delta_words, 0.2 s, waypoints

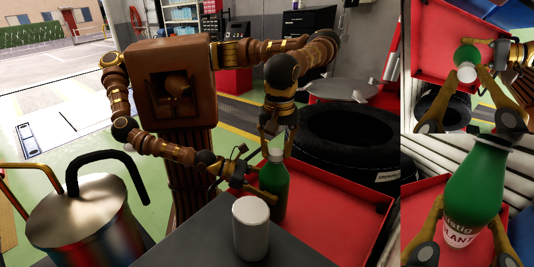R 155 478 474, 90 28 -33, -34 0 -94, 85. L 156 356 477, 0 100 0, -98 0 19, 35. Camera 1395, -6 51 86, 99 12 0

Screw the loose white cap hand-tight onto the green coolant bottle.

R right 1 up 6 ccw 1 tipright 1 open 15 L up 6 cw 1 close 35
